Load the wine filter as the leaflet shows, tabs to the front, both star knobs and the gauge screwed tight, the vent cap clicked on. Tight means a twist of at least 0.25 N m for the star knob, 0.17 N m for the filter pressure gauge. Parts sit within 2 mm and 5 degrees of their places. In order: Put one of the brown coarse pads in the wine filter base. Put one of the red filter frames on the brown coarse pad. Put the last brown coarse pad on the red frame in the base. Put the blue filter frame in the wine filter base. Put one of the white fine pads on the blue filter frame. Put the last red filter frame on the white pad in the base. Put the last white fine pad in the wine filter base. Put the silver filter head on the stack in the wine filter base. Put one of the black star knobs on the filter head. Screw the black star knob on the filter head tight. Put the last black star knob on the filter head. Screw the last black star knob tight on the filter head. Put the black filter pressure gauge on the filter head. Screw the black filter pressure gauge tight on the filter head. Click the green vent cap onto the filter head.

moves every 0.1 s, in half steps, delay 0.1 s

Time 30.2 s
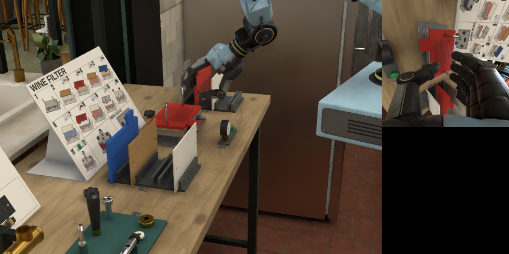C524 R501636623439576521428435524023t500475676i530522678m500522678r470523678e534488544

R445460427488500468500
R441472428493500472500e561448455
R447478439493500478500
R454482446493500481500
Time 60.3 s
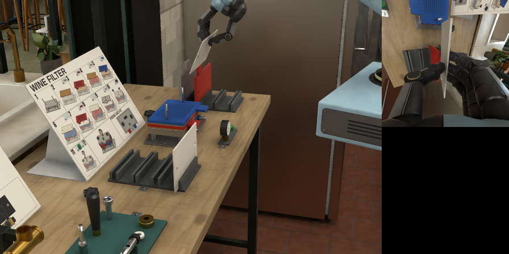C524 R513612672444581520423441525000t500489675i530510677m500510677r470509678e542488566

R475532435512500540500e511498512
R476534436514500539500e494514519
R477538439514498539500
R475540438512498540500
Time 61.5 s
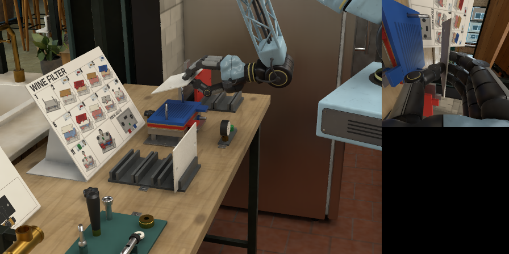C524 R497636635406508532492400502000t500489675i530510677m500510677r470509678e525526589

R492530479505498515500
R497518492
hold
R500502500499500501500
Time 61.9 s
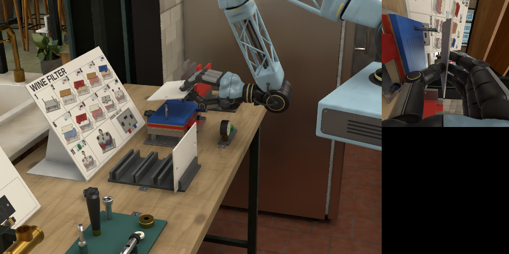C524 R496641631405499532500400498000t500489675i530510677m500510677r470509678e522535592

hold
hold
hold
R499504501
R499508501
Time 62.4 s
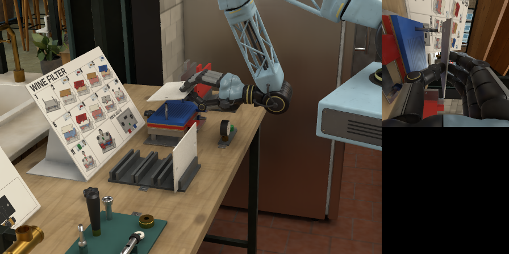C524 R496641631405499532501400499000t500489675i530510677m500510677r470509678e522535592

R499512501503502500500
R500516503
R499518501501502499500
R499516501498502496500
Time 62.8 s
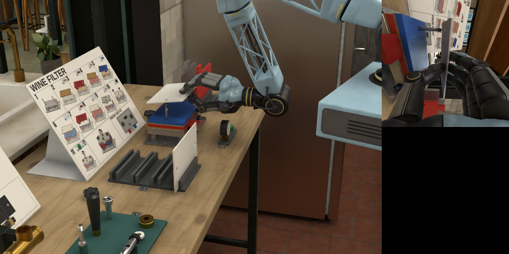C524 R495644632405499533501400498000t500489675i530510677m500510677r470509678e521538593

R500514500495502488500
R499514499493500481500
R497512500492500479500
R497510500495500482500t500527485m500486494r500482491
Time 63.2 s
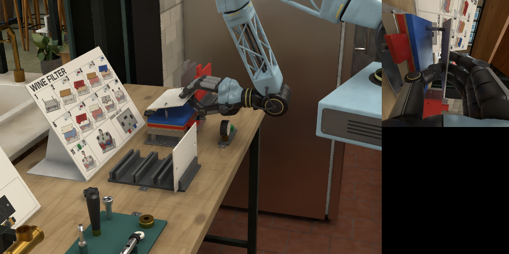C524 R495648632406508533492400501000t500489675i530510677m500510677r470509678e521534590

R497506500497500489500
hold
hold
hold
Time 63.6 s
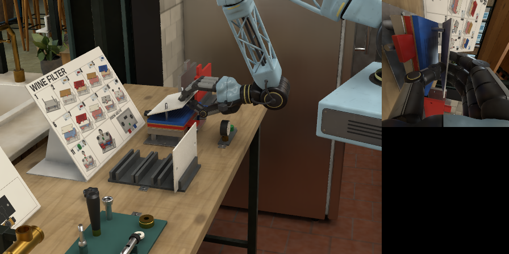C524 R495649632407515533485401503000t500489675i530510677m500510677r470509678e521532588

R500500500499500499500t500514493i500492497m500493497r500491496
R500500500498500496500t500501500i500499500m500499500r500499500
R500498500497500489500t500499500i500501500m500501500r500501500
R499498501493500481500
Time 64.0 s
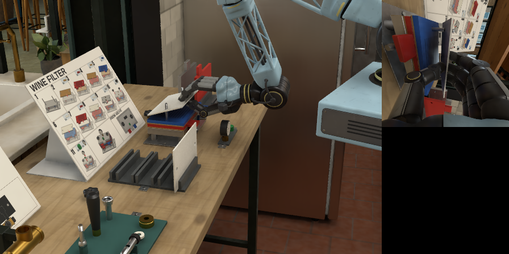C524 R495649632407517533483401504000t500488676i530511678m500511677r470510678e521529586

R496496502488500471500t500500499i500501499m500501499r500501499
R496498502485498465500t500499499
R496498502484498464500t500495500i500505500m500505500r500505500
R499500501487500467500t500490500i500509501m500509501r500511500
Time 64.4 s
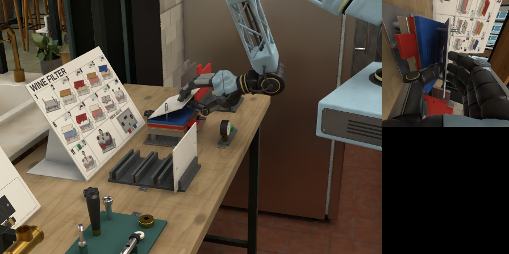C524 R494649632412537530464407511002t500486675i530512677m500512677r470511678e524516577

R507502498491500474500t500486500i500512501m500512501r500515500
R515502495493500481500i500510500m500511500r500511500
R522502493495500488500t500493500i500506500m500506500
R524498492497500492500
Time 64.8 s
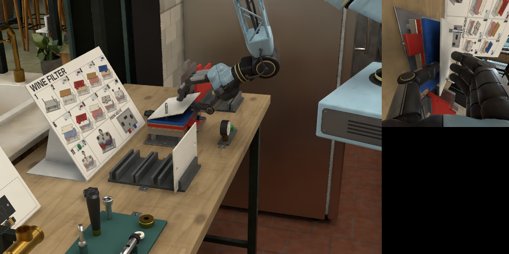C524 R496650632419553527450415517027t500474675i530524678m500524677r470525678e526508572

R524486494495500488500
R521468497495500482500e526444459
R521444503491500474500e531424426
R519430506488500468500e533420403
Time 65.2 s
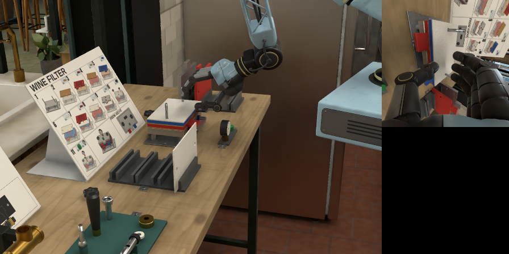C524 R501646631425561525442421520029t500472675i530525678m500525678r470526678e531499564

R513428528488500465500e535428416
R510438552490500467500e540444455
R505454582491502468500
R502466603491502471500
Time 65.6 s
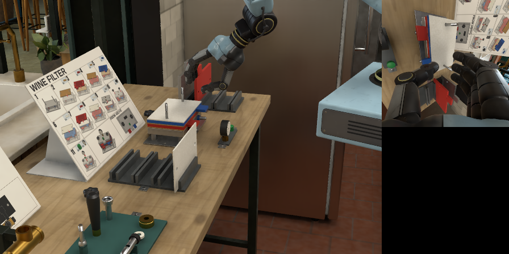C524 R504633637441578519426438525029t500472675i530525678m500525678r470526678e538487555

R500472615491500471500e491520535
R500476618491500471500
R501478616493500472500
R502480615493500475500
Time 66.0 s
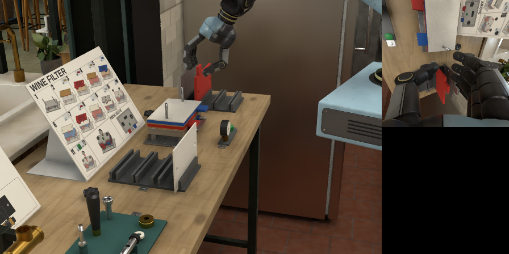C524 R505628660458590514415456529029t500472675i530525678m500525678r470526678e534494563

R507486616493500481500
R510496616496502486500
R515506615
R519512611e503560583
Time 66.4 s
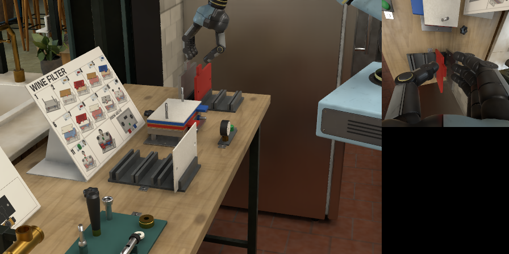C524 R506626683470595510410469531029t500472675i530525678m500525678r470526678e531506577

R520524598501500501500
R513538579
R506554548
R504564522e496540531
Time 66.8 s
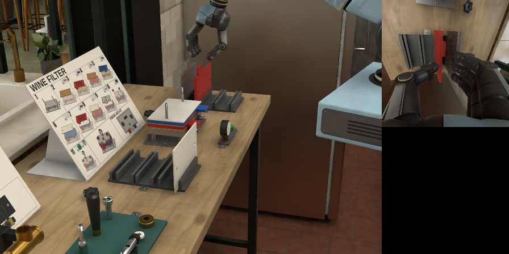C524 R509632702471595510410469531029t500472675i530525678m500525678r470526678e532518592

R502564504e491534519
R499556499
R499546499
R500542497
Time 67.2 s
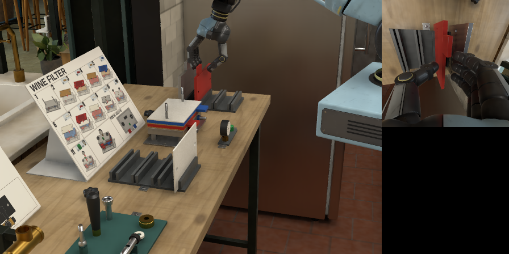C524 R510644703470595510410468531029t500472675i530525678m500525678r470526678e530524595

R499532499
R500522500
R500512500
hold
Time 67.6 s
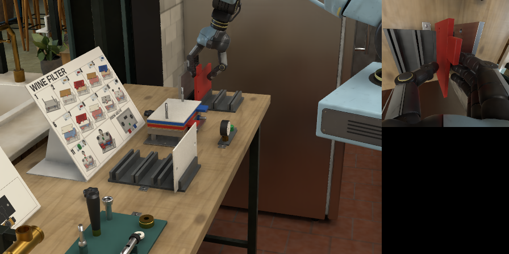C524 R510650703470595510410468531029t500472675i530525678m500525678r470526678e530526596

hold
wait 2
Rt500502500i500497500m500498500r500498500
Rt500504500i500495500m500496500r500496500
hold
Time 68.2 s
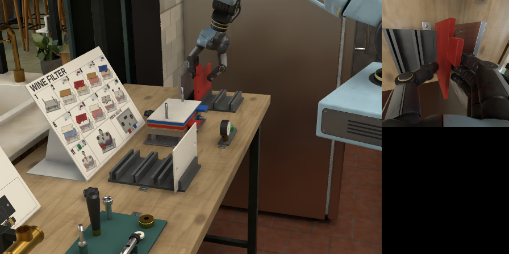C524 R509650703470595510410468531027t500473675i530523678m500524678r470525678e530526596

Rt500504500i500495500m500496500r500496500
Rt500504500i500495500m500496500r500496500
Rt500504500i500495500m500496500r500496500
Rt500504500i500495500m500496500r500496500
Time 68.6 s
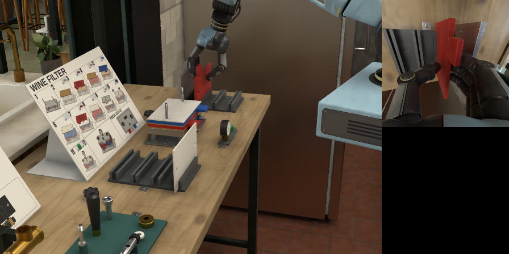C524 R509650703470595510410468531018t500478675i530518678m500519678r470520678e530526596

Rt500504500i500495500m500496500r500496500
Rt500504500i500495500m500496500r500496500
Rt500504500i500495500m500496500r500496500
Rt500504500i500498500m500496500r500496500
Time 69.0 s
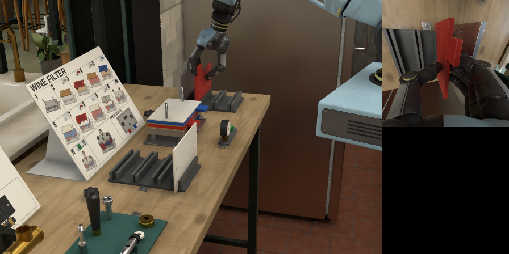C524 R509650703470595510410468531009t500482676i530513678m500515678r470515678e530526596

Rt500499500i500500499m500496500r500496500
Ri500500499m500501500r500496500
Rt500505498i500496498m500498499r500499499
Rt500517493i500490497m500493497r500494497
Rt500528487i500485495m500486495r500489495
Rt500530484i500483493m500485493r500485493
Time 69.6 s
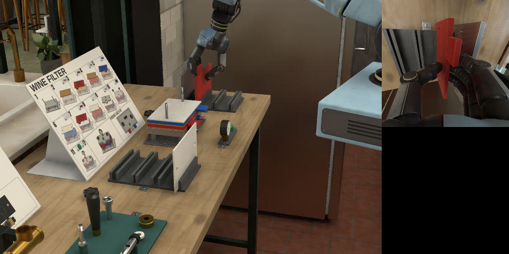C524 R509651703470595510410468531006t500483675i530512678m500512677r470513677e530526596

R500498500t500528485
R500492500498500496500t500528485m500485493
R500484500497500489500r500486494
R496468502495498482500e478516483
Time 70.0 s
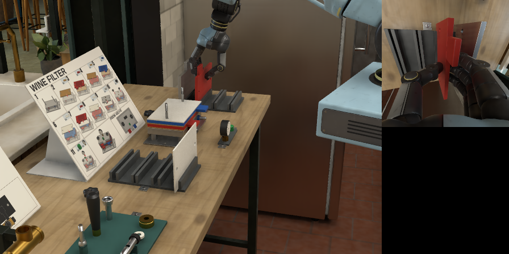C524 R510649703473596509409472531004t500484675i530511678m500512677r470512677e529527596

R496452502492498476500e476520482
R496430502493498478500e482506481
R499414501495500482500e492490482
R500398497e503466479
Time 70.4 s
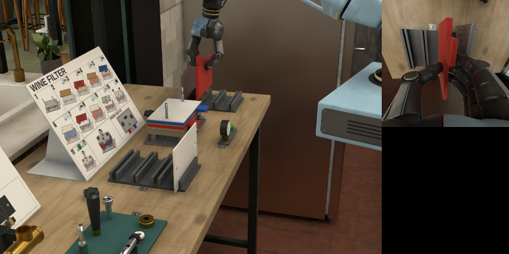C524 R509637703487599505406486531004t500484675i530511678m500511677r470512677e526528592

R498392490e510454477
R498392482500500503500e514440467
R497400470500500506500
R493424456504500514500
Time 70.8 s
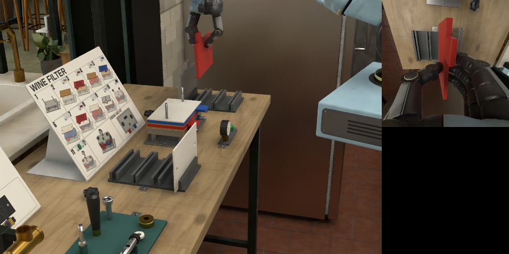C524 R509616700486599505406486531004t500484675i530511678m500511677r470512677e528516585

R493450448507500519500
R494478441509500529500e528422442
R492494437510500533500
R493508435511500536500
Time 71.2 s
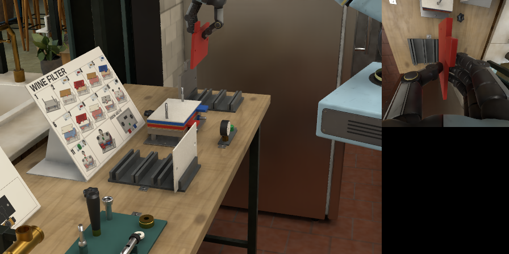C524 R507610688468594511411466530004t500484675i530511678m500511677r470512677e534501574

R493512435512500538500
R493516435512500538500e554438481
R491518435512500538500e548452489
R491522435511500536500e540466498
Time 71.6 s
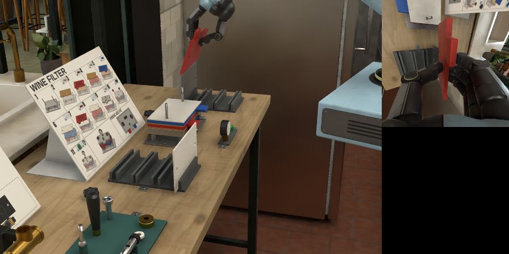C524 R504612675445581519423442526004t500484675i530511678m500511677r470512677e544488569

R491526435511500536500e529480507
R491528435512498538500e513496512
R491532435512498538500e497514519
R491536435512500538500
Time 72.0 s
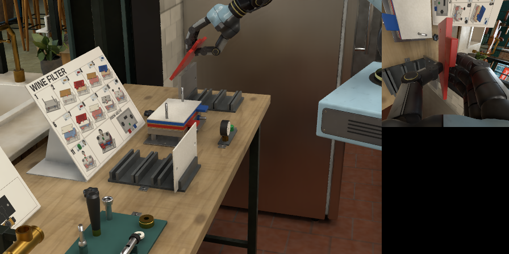C524 R502618662426563525440422520004t500484675i530511678m500511677r470512677e548486571

R489538437511500539500
R489540437512500540500
R491544438514498539500i500483492m500486494r500487495
R489546437514498539500
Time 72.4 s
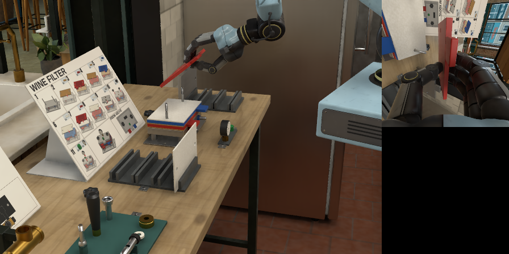C524 R499625650413539530463408512004t500484675i530511678m500511677r470512677e541496578

R488546438511498539500
R486548437511498539500
R488550438511498539500
R488548447512500535500
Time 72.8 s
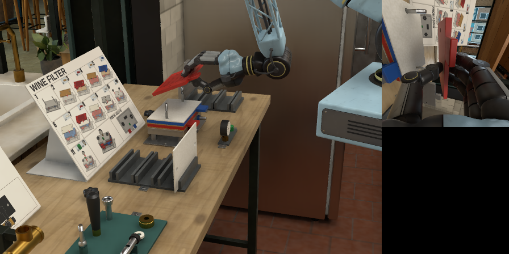C524 R497634637406514532487401504004t500484675i530510677m500511677r470512677e531516589

R491544459509500529500
R496532475505498518500
R498522487
R498508496500498503500
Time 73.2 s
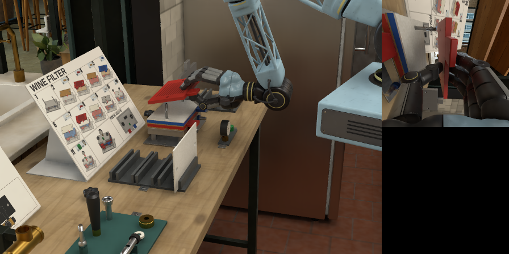C524 R496641631405500532500400499004t500484675i530510677m500511677r470512677e527532595

R499504499
R500500500
hold
R501498499500500503500
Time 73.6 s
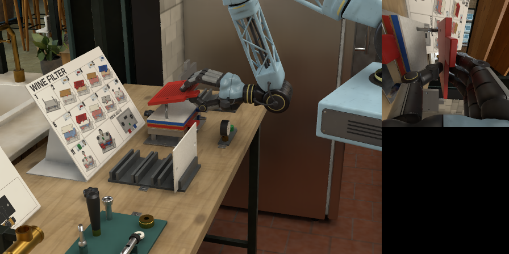C524 R496641631405500532500400500004t500484675i530510677m500511677r470512677e526532596

hold
R500500500
hold
hold
hold
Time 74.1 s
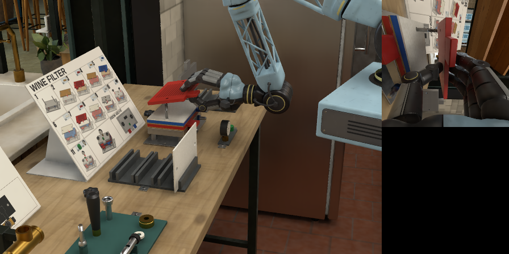C524 R496641631405499532501400500004t500484675i530510677m500511677r470512677e526533596

R499502501
R495506503497500500500
R493510505496500502500
R496512504
R499514501497502500500
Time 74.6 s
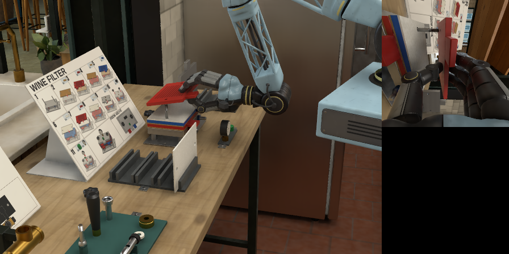C524 R495643632405499532502400501004t500484675i530510677m500511677r470512677e526535597

R500516500498502496500
R501518499495500488500
R503518500493498481500
R500514500493500478500
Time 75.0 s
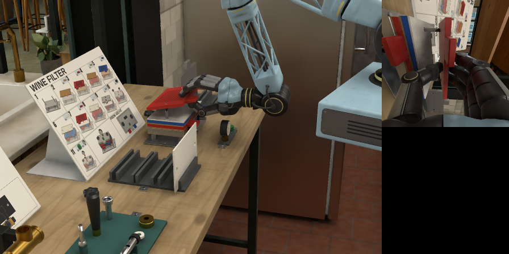C524 R495647632405507532495400505004t500484675i530510677m500511677r470512677e526533596

R500512500493500481500
R500508500495500488500
hold
R500502500
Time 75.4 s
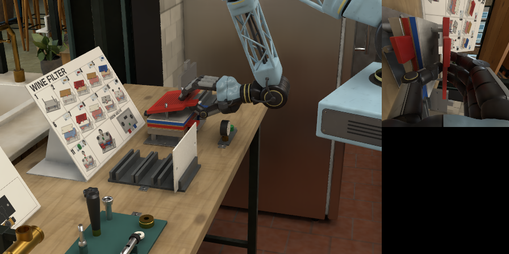C524 R495649632406516532486401508004t500484675i530510677m500511676r470512677e526529593

hold
hold
R500502500500500497500t500515494i500492497m500493498r500493498
R500502500500500494500t500501500i500499500m500499500r500499500
R500498500498498487500t500499500i500501500m500501500r500501500
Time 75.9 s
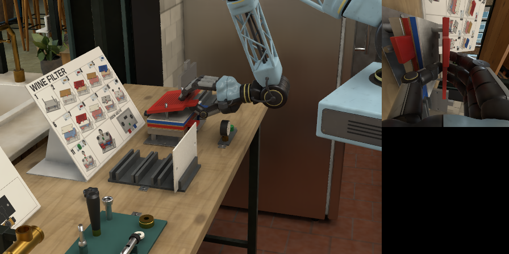C524 R495649632407516532485401508004t500483676i530510677m500511677r470511677e526528592

R497494500495498479500
R494492500491500471500t500500499i500501500m500501500r500502500
R496496499491500465500i500501500m500502500r500502500
R499498499491500462500t500497499i500505500m500506500r500506500
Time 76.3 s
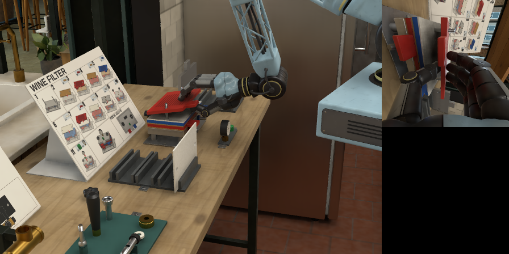C524 R494649632410532530470405512009t500480676i530511677m500512677r470513677e527517584

R503502500492500464500t500495499i500509501m500508501r500507501
R510502498493500472500t500493499i500509501m500508501r500507501
R515502495496500480500r500505501
R521500495498500487500t500496500
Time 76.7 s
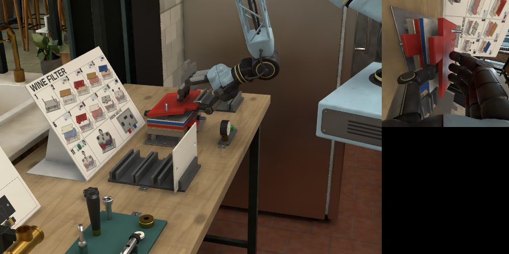C524 R495650632419551528451414516022t500475675i530520678m500520677r470520678e529506575

R522498490498500490500
R523488489497500489500i500501500
R522474487493500483500
R518452486492500476500t500502500m500501500e528426429
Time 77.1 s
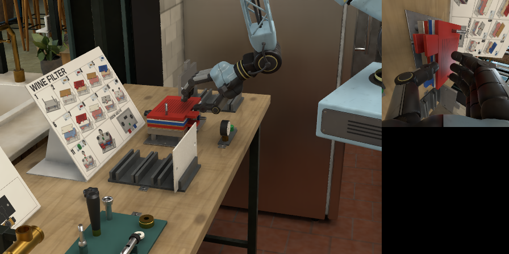C524 R500649630423558527445419517026t500472675i530522678m500521678r470522678e533500571

R512436481488500471500t500503500e532416398
R504434469488500465500e550408392
R500440457489502464500e569410404
R497452446490502467500e569422417
